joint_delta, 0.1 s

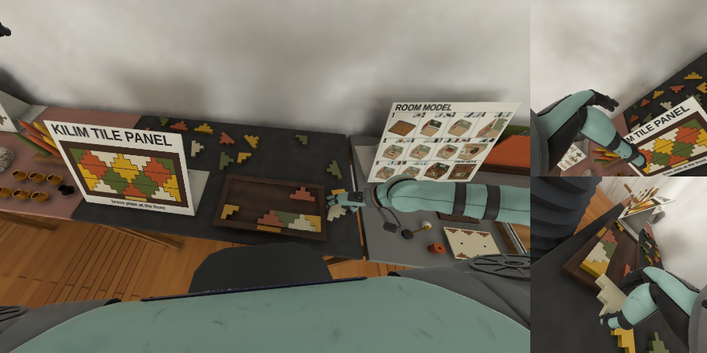R joints 24 89 -64 128 79 -24 -14, 278 -270 65, -1 -1 -100, 45 90 -1, 47, tips 13 9 105, 18 69 105, 4 69 105. L joints 16 127 11 107 139 -78 49, 401 366 514, 0 0 -100, -100 0 0, 81, tips 13 10 103, 18 -89 104, 3 -90 105. Torso joints 315. Base. Head -5 56. Camera 91 -6 629, 51 -5 -86, -8 -100 0

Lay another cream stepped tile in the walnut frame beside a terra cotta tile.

R473443560508345430737485t503534491i499477495m500487497 L501499499500500499500500 B500500500
